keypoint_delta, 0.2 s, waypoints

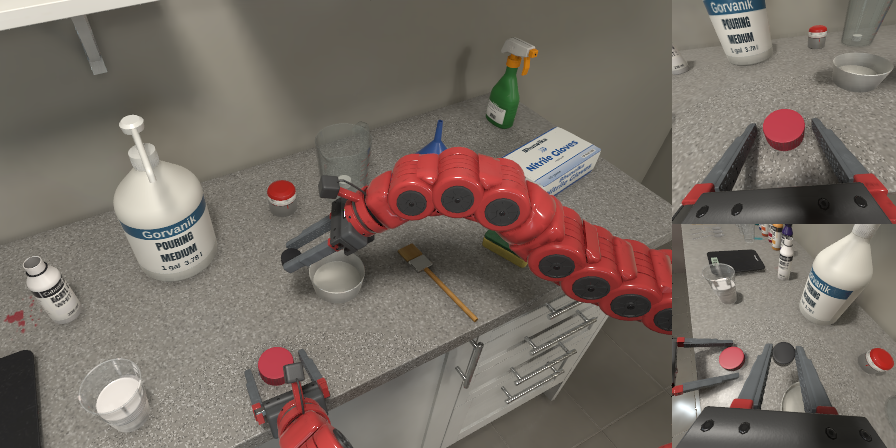R -79 587 518, -75 66 7, 3 -7 100, 32. L -110 729 400, -34 47 81, 92 0 39, 80. Camera 746, -1 71 71, 100 2 0

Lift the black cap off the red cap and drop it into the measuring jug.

R519490556495485571500488507 L505492491499499501499499501
